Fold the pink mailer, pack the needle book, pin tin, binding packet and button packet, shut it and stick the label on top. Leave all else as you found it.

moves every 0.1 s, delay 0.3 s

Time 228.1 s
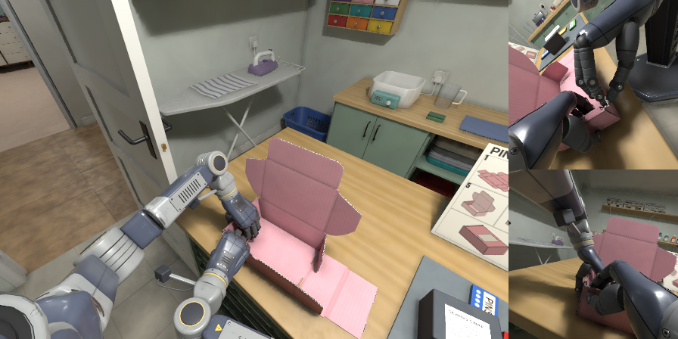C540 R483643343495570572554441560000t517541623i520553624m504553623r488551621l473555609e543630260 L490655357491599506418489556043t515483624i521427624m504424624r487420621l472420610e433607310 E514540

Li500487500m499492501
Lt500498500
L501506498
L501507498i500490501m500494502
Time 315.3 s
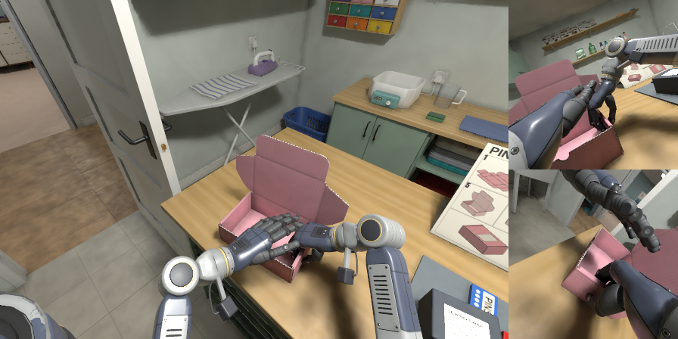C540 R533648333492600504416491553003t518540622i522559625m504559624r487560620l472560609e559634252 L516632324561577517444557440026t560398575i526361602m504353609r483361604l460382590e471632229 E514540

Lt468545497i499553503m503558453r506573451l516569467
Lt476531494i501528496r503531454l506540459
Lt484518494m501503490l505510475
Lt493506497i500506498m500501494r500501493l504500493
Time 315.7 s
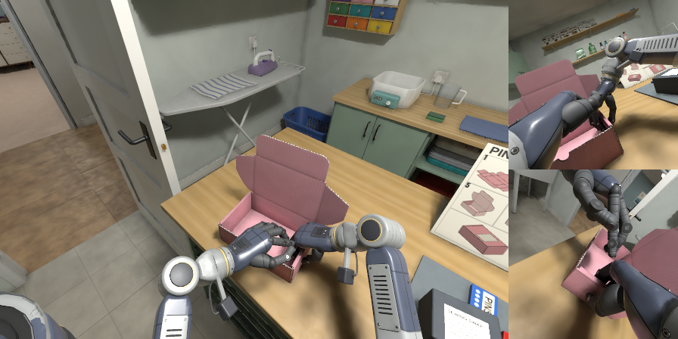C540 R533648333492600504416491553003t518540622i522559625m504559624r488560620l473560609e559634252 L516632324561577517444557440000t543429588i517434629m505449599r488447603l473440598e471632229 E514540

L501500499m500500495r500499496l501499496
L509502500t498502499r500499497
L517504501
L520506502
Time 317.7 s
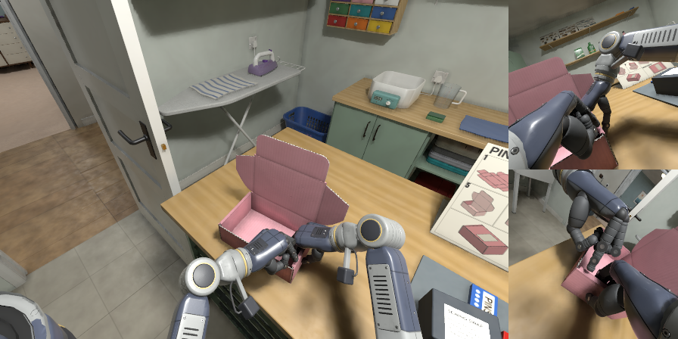C540 R533648333492600504416491553003t517540622i521559624m504559624r488560621l473560609e559634252 L525635325561577517444557440000t521456580i518452625m506456574r490460566l477461560e469633230 E514540

L499505500
L499504500
L500504499
L500504499
R500500499500500500500 L500500499
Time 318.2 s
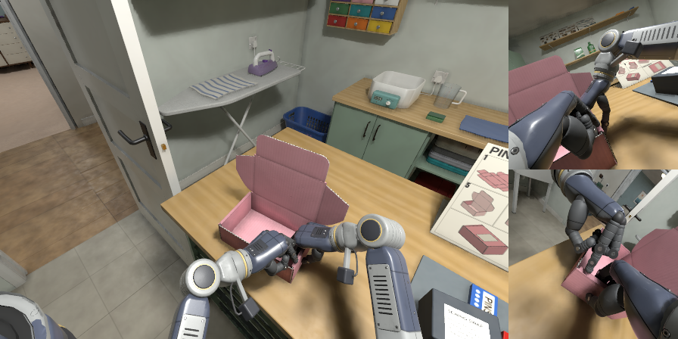C540 R533648333492600504416491553003t517540622i521559624m504559624r488560621l473560609e559634252 L525636325561577517444557440000t521456580i518452625m506456574r490460566l477461560e469632229 E514540

hold
hold
Li499501500
hold
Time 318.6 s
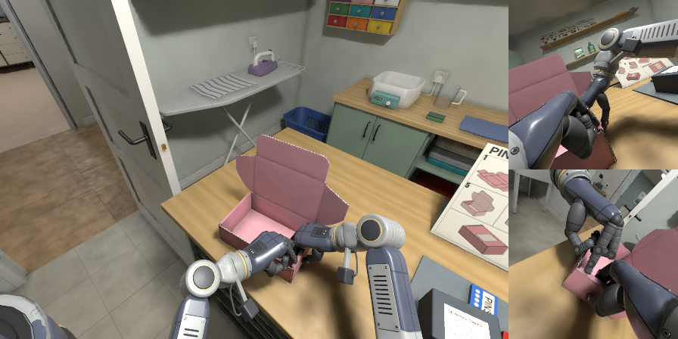C540 R533648333492600504416491553003t517540622i521559624m504559624r488560621l473560609e559634252 L525637325561577517444558440000t521456580i517451625m506456574r490460566l477461560e469632229 E514540

hold
Li500501500
Rt502521490i499488495m500492497r500500501l500499500 L500502500
Rt501518492i499490496m500493497 L500504500
Rt501515494i499491497m501494498 L500505500
Rt501513495i500491497m501494497 L500507500
Rt501511496i500492497r499499500 L500508501
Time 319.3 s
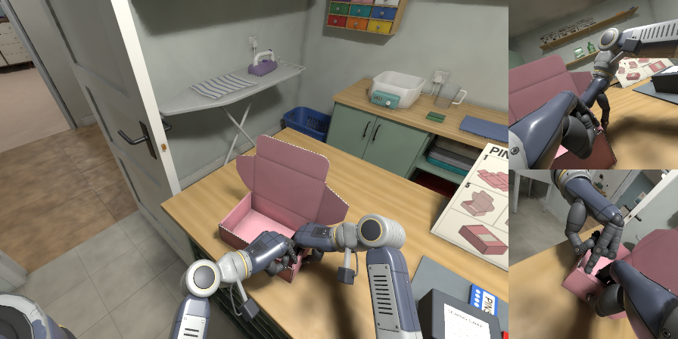C540 R533648333492600504416491553004t517540622i520559624m504559624r488560621l472560610e559634252 L525637325562577517444558440000t521456580i517452625m506456574r490460566l477461560e469632229 E514540

Ri500493497m500495497r499498499 L501510501
Rt500510496 L502512502499499501500
Ri500494498 L502513502
R500499500t500509497m500495498 L502515502
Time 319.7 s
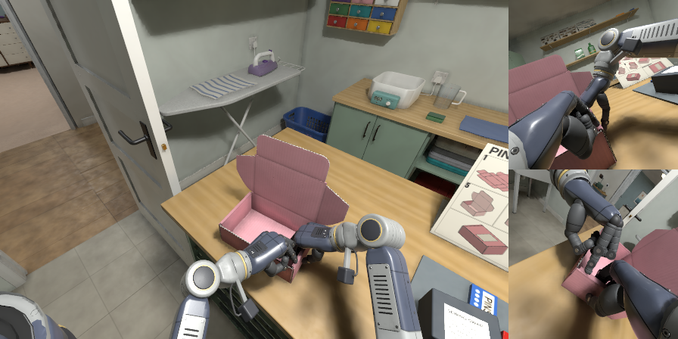C540 R533649334493600504416491553005t517540622i521559624m504559624r487560622l472560610e559634253 L525637325562576517445559441000t521456580i517451625m506456574r490460566l477461560e469632230 E514540

Rt501509497 L503516503i500502499
L503518503i500503499
Rt501510497i500493498 L503519503
Rr501499500 Li500503499
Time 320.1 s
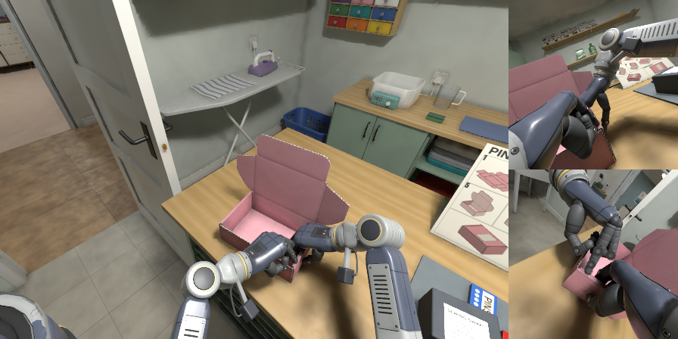C540 R534649334493600504416492553005t516540622i521560624m504559624r487560621l472560610e559634253 L525638326563576518446559440000t521456580i517451625m506456574r490460566l477461560e470632229 E514540

Rl500499500 Li500505498
hold
Rt502511496m500494498
Li500503499
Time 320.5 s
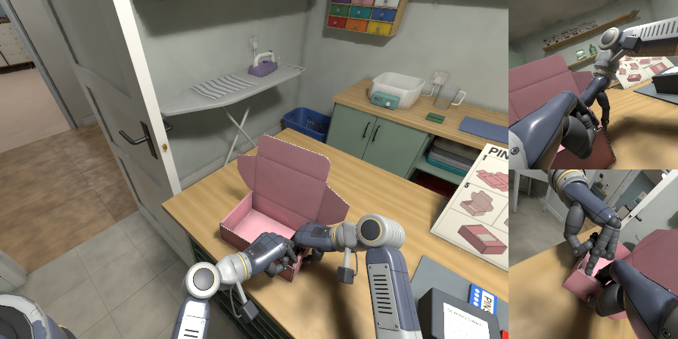C540 R534648334493600504416492553005t516539623i521559625m504559624r488560621l472559610e560634253 L526638326563575518446560440000t521456580i517450625m506456574r490460566l477461560e470632230 E514540

Li500503499
hold
Li500504499
E498501
Li500505498 E482505
Li501507498 E454512
Li501508497 E420520
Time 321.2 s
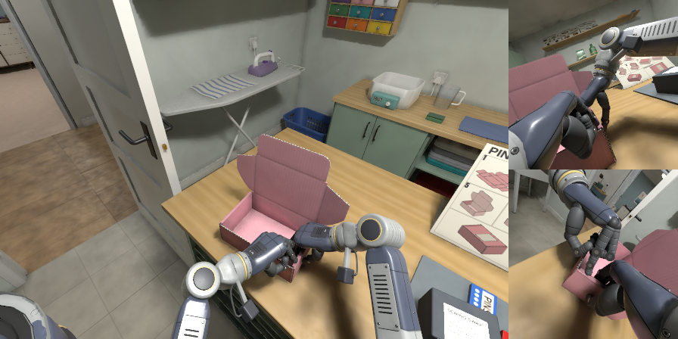C540 R534648334493600504416491553005t516539623i521559625m504559625r488559621l472559610e560634253 L525638326563575518446560440000t521456580i517450625m506456574r490460566l477461560e470632230 E514540

Li501507498 E393527
Rt503512496i499492498m501494497r499500500l500499500 Li501508497 E379531
Li501509497 E381531
Li501507497 E399526
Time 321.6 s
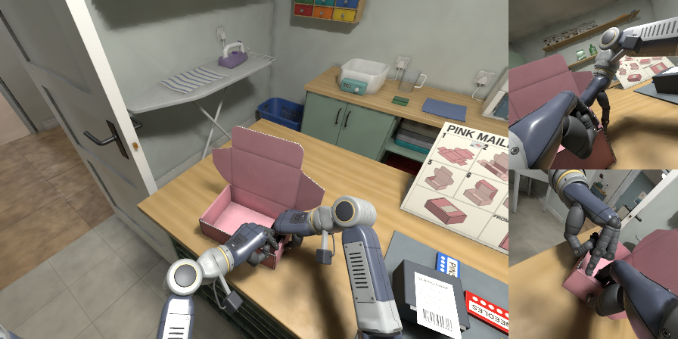C543 R509647339492600503406492533005t516539623i521559625m504559625r488559621l472559610e553633266 L503637330558575532461560430000t521456580i517450625m506456574r490460566l477461560e471631223 E501544

Rt503511496i500493497r500498499 Li501508497 E431517
L501519504497500501500
Li501509497
hold
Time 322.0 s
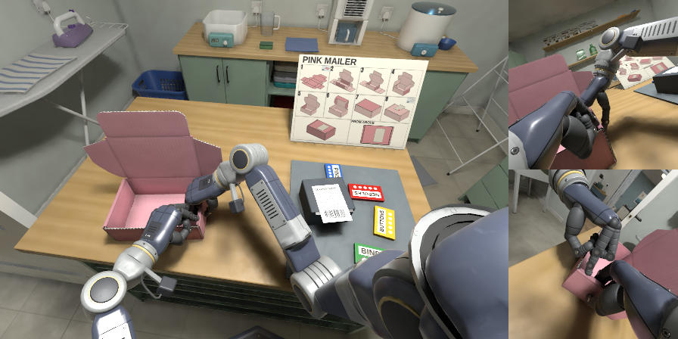C551 R456644331492600498402491484005t516539623i520559625m504559625r487560622l472559610e529630288 L455634320536575556499560420000t521456580i517450625m506456574r490460566l477461560e477628211 E473551

Li502510496
Rr501500500l500498499
hold
Rl500499500 Li501511496
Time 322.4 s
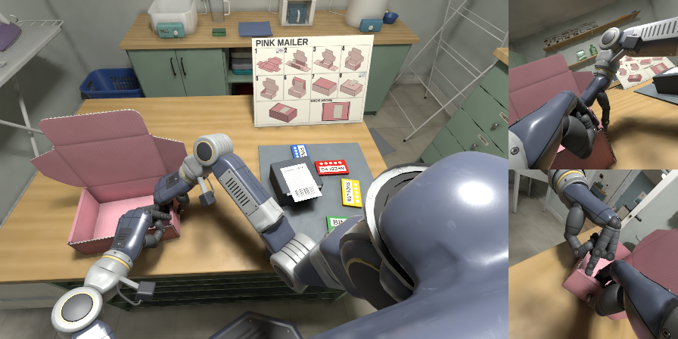C552 R448644327492600498403491476005t516539623i521559625m505559625r487559621l472559610e524630290 L448634316531575559506560420000t521456580i517451625m506456574r490460566l477461560e479628209 E468552

Rt502506498i500497499m500497499 L500513502
Rt500499500i500501500m500501500r499500500l500501500 L500505499
L496493494
L491480486i502511496
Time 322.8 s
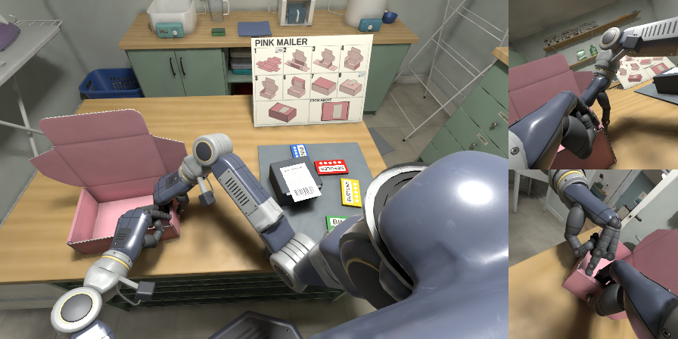C552 R448644327492600498403491476005t516539623i521559625m505559625r488559621l472559610e524630290 L448634316531575558506560420000t521456580i517450625m506456574r490460566l477461560e479628209 E468552

Rt500499500i500501500m500501500r500502500l500502500 L485472477i501504498e498500504
R501497498l500501500 L479474471i500499500e497501507
R501487499t499488500i500510500m500509500r500510500l500511500 L475480476500499496500i499497501
R500472500t499485501i500513501m500511501 L473485486500497490500i499495502
